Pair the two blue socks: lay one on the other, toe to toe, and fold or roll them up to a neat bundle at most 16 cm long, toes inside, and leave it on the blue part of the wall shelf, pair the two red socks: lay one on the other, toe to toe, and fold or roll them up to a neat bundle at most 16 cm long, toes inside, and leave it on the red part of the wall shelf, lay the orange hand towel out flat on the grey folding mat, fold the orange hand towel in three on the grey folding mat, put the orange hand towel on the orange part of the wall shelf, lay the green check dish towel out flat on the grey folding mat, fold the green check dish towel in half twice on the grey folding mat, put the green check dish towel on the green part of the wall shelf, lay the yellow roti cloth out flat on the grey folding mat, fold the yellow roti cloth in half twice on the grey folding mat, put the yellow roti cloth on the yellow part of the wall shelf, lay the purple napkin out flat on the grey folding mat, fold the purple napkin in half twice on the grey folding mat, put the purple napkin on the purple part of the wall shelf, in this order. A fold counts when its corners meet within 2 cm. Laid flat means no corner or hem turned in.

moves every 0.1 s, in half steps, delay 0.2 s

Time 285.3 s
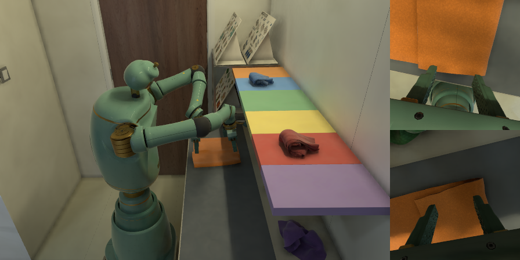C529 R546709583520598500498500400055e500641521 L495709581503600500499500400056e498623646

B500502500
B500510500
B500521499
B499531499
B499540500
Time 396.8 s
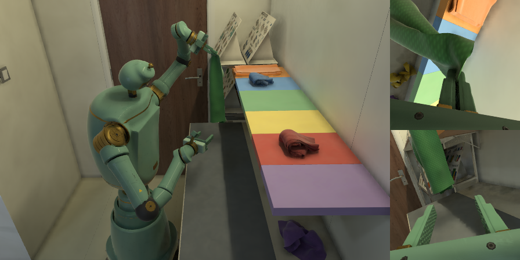C529 R508680569552501586586500448060e447697460 L524594629583556499555418517002e478614681

hold
hold
hold
hold
hold
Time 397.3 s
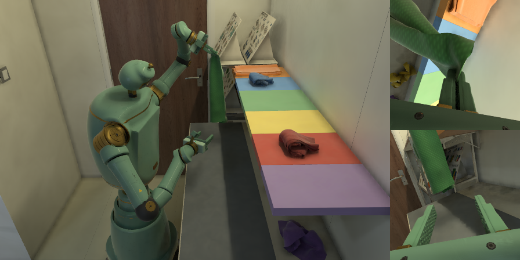C529 R508680569552501586586501448060e447697460 L524594629583556499555418517002e478614681

hold
hold
hold
hold
hold
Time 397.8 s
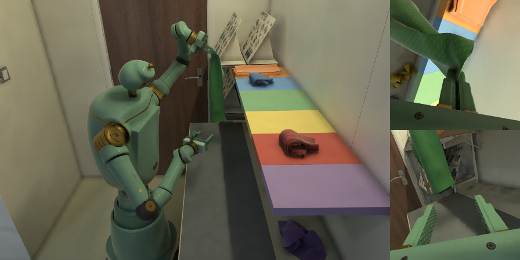C529 R508680569552501586586501448060e447697460 L524594629583556499555418517002e478614681

hold
hold
hold
hold
hold
hold
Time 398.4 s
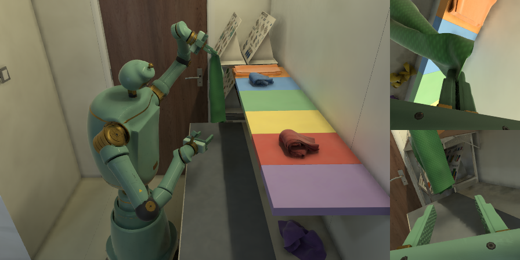C529 R508680569552501586586501448060e447697460 L524594629583556499555418517002e478614681

hold
hold
hold
hold
hold
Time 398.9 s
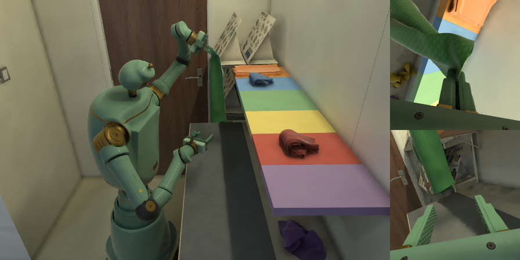C529 R508680569552501586586501448060e447697460 L524594629583556499555418517002e478614681

hold
R501500504500492500500 L494498492502504499500
R504502509500484500500 L488496487504508499500
R507502507500480500500 L487496485506512498500
R507500507500478500500 L484496484506512498500
R509500509500476500500 L484496484507514500500
